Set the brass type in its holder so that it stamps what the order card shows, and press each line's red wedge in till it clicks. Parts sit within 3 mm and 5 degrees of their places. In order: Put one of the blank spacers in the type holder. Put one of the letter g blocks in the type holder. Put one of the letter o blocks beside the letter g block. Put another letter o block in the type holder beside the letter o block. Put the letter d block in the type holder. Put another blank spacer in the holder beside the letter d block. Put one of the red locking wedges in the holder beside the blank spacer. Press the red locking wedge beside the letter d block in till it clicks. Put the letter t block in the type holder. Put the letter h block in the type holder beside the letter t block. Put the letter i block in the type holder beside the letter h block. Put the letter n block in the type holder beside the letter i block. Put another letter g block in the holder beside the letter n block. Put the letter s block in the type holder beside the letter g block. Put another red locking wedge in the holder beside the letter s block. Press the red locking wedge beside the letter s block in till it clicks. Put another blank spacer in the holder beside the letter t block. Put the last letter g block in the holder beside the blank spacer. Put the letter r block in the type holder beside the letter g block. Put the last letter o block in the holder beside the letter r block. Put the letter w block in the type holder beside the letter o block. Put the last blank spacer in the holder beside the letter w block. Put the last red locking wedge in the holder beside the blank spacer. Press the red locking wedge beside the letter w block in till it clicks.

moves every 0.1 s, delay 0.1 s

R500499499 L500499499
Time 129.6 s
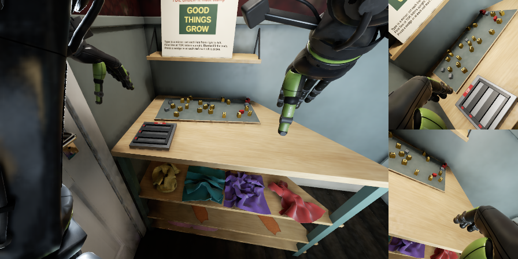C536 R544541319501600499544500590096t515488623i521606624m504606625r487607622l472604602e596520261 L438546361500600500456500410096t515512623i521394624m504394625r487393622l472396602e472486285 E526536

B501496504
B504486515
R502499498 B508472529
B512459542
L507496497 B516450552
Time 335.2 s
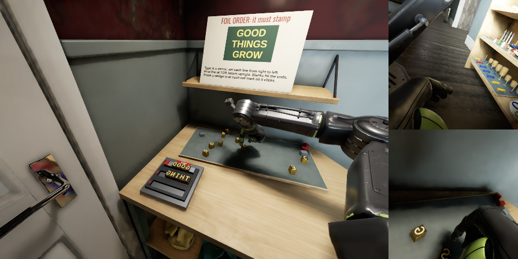C531 R555597388490598518590501544021t515522624i515572626m506543574r490541566l479539560e594547317 L420725168481556420404506527096t515512623i521394624m504394625r487393622l472396602e431635230 E474531

hold
R499506499
R499513499e499500501
R499514499
R499509500
hold
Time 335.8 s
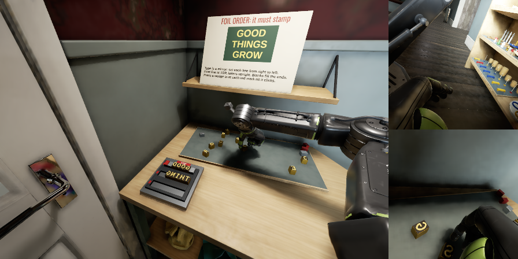C531 R555603388490598518590501544021t515522624i515572626m506543574r490541566l479539560e594547317 L420725168481556420404506527096t515512623i521394624m504394625r487393622l472396602e431635229 E474531

hold
R499499499
hold
Rt500505500i500493500
hold
Rt500505500i500493500
Rt500505500i501495500
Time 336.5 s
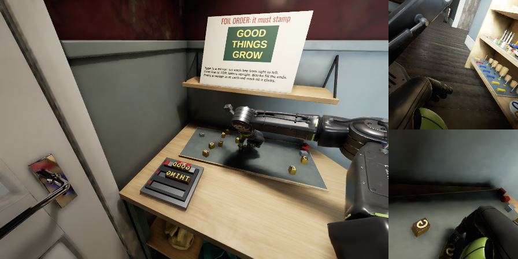C531 R555603388490598518590501544014t515526624i515566626m506543574r490541566l479539560e594548317 L420725168481556420404506527096t515512623i521394624m504394625r487393622l472396602e431635229 E474531

Rt500504500
Rt500501500i500497499
Rt501509497i502487496m500500499r500500498l500501499
Rt501518494i503480493m500500497r500500497l501500497
Rt502520494i503480493
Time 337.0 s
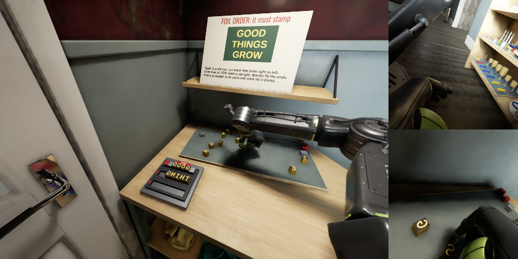C531 R555603388490598518590501544009t515528624i516562625m506543573r490541565l479539559e594548317 L420725168481556420404506527096t515512623i521394624m504394625r487393622l472396602e431635229 E474531

Rt502520494m500500497r500500497l501501497
Rm500500497r500500497l501500497
Rt502518495m500500497r500500497
Rt502517495i503483494m500500497r500500497l500500498
R499497500t502516495m500500497r500500497l500500498
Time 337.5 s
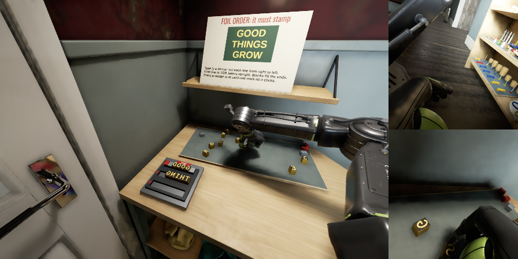C531 R555604388490598518590501544009t515528624i515562625m507543568r490540561l479539554e594548317 L420725168481556420404506527096t515512623i521394624m504394625r487393622l472396602e431635229 E474531

R499490499i503485495m500500497l500500498
R497481498t501515496i502485495m500500497r500501497l500501498
R488475494500498500500m500500497
R476473488500494500500m500501498
R465477482500491499500i502486496r499501499l500501499
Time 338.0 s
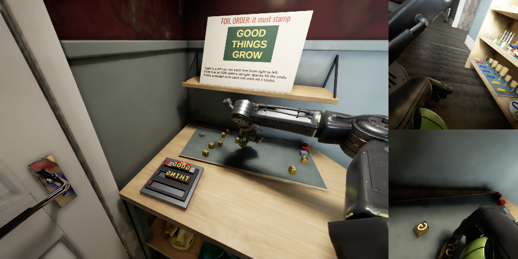C531 R550594386489598518588501548010t515528624i515562625m507544564r490541557l479540552e593545317 L420725168481556420404506527096t515512623i521394624m504394625r487393622l472396602e431635229 E474531

R458483479500489499500e488487506
R453491477500488500500e484487508
R450495476500488500500t502513497i502486496m500501499r500502499l500501500e481489510
R450498477499488500500t502511497i502488496e477491512
R450499478499487500500t502510497i502489496e476491512
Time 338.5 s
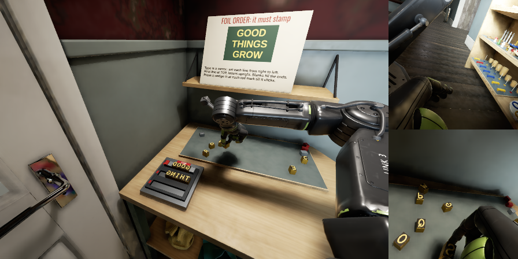C531 R525589374487598515576500565010t515529624i515562626m507545563r490543556l478542551e584539322 L420725169481557420404506527096t515512623i521394624m504394625r487393622l472396602e432635230 E474531

R450500478500487501500t501509498i502490497e473491512
R450499478500487501500e469492512
R449500478500487500500t501515496i502486496e466493512
R448500478500488500500t501517495i502484495e464492511
R449500477500488501500e463493509
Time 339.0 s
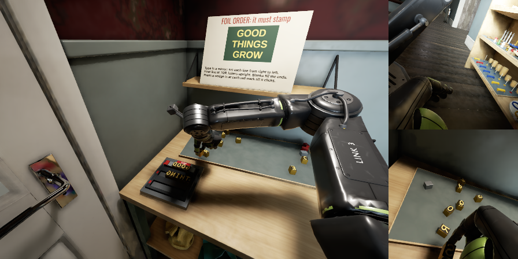C531 R498590362484598512558500581010t516528624i515562626m507545562r490543556l478542551e567534329 L420725169481557420404506527096t515512623i521394624m504394625r487393622l472396602e431635229 E474531

R451501477499488500500t501515496i502485495e463494507
R455503478499488500500t501514497i502486496e464497505
R459503481500489501500t501513497i502487496e469499504
R467503484500491501500t501512497e473499502
R474503487500493500500t501511497i502489497
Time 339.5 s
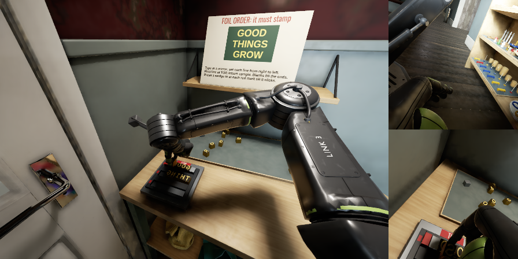C531 R475592351481598508540501591010t515529625i515562626m507545562r490543556l478542551e549532331 L421725169481557420404507527096t515512623i521394624m504394625r487393622l472396602e432635230 E474531

R482505490500495500500t501509497i502490497
R488505494500497501500t501508498i501491498m500500501
R494503497t501507498i501492498r500499501
Rt501510497i501490497
Rt501509498
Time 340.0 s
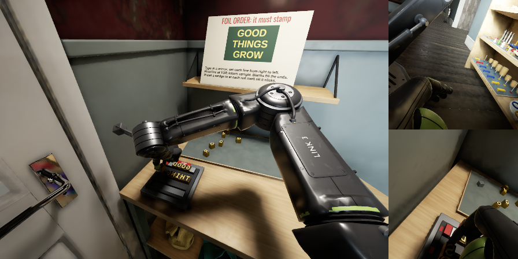C531 R469594348481598507536501593011t516528624i515563626m507545563r490543557l478542551e544533332 L421725169481557420404507527096t515512623i521394624m504394625r487393622l472396602e432635230 E474531

hold
Rt501512497i502489496r500501499
Rt501513497i502488497
R502499500t501514496i502488496
Rt501516495i502485495
